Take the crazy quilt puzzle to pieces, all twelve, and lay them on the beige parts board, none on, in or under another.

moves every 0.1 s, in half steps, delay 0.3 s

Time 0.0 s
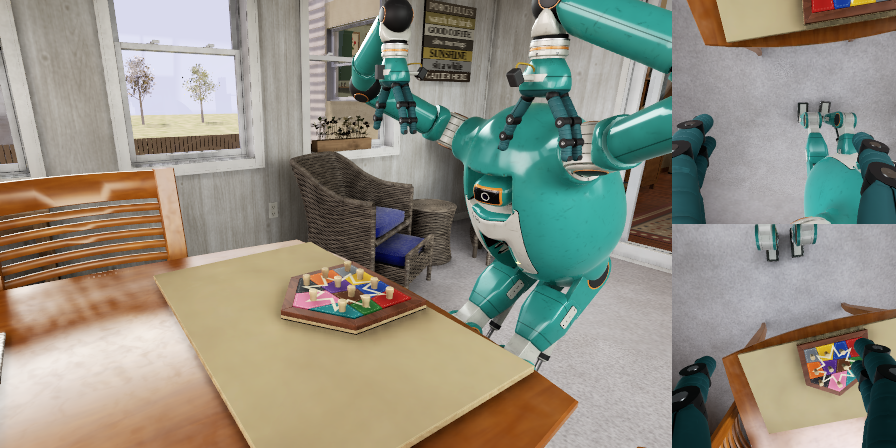C516 R534513498500600500540500408126t500425646i512574647m488574647e521489564 L590518437500600500461500592126t500575645i512426647m488426647e642496397

hold
B505500504
B517502513
B532504524
B545506534
B553507540
B555507542
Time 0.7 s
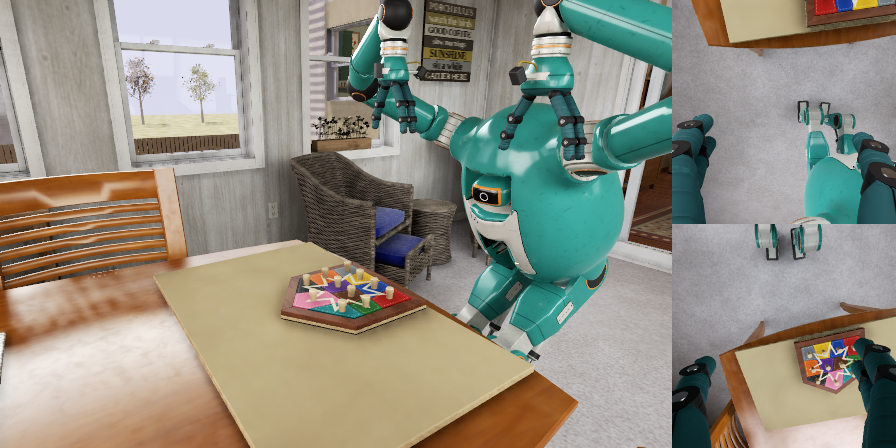C516 R532512494499600499542500409126t500425646i512574647m488574647e518489561 L590517434499600499458500591126t500575645i512426647m488426647e642496396

B550507539
B540506531
B527503521
hold
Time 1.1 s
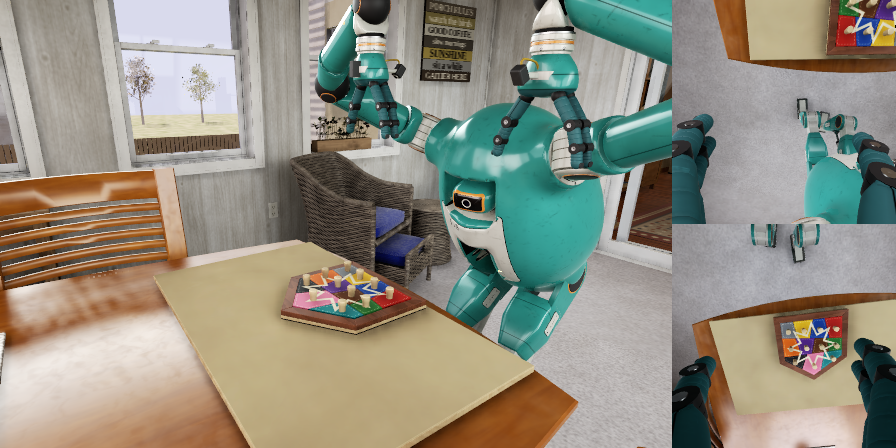C516 R515513466500600500554500416126t500425646i512574647m488574647e493489530 L581518414500600500447500585126t500575645i512426647m488426647e639496383

hold
hold
hold
hold
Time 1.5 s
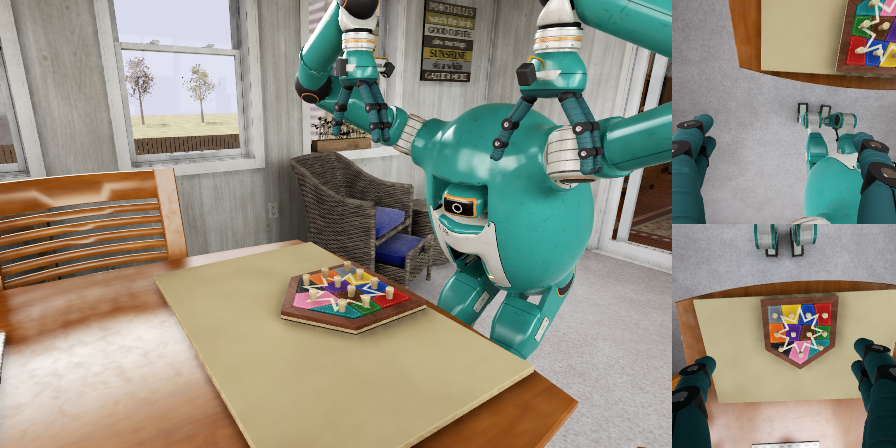C516 R512513458500600500557500418126t500425646i512574647m488574647e487489520 L579518408500600500443500582126t500575645i512426647m488426647e638496380

hold
hold
hold
hold
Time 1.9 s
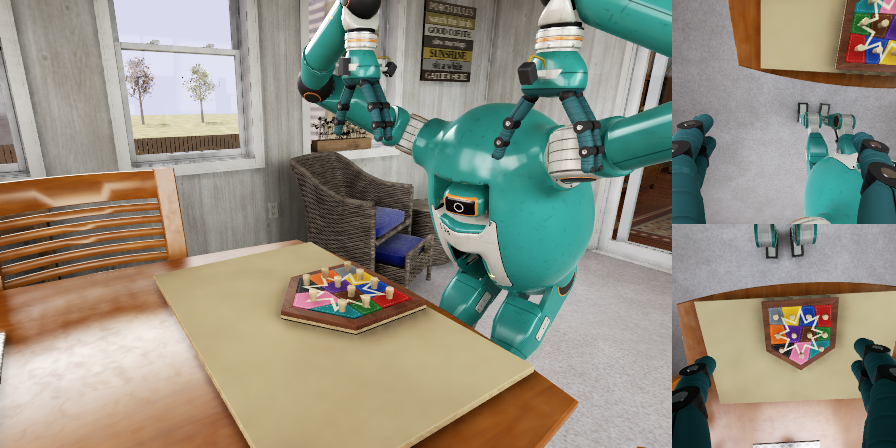C516 R513513459500600500557500418126t500425646i512574647m488574647e488489521 L580518409500600500444500583126t500575645i512426647m488426647e638496380

hold
R496532502t500508500i500492500m500492500e492502516 L467528503500506500500t500492500i500509500m500509500
R495564504t500512500i500488500m500488500e488500530 L437556505500512500500t500488500i500512500m500512500
R492578505t500511500i500489500m500489500e487500535 L422570507500514500500t500489500i500511500m500511500
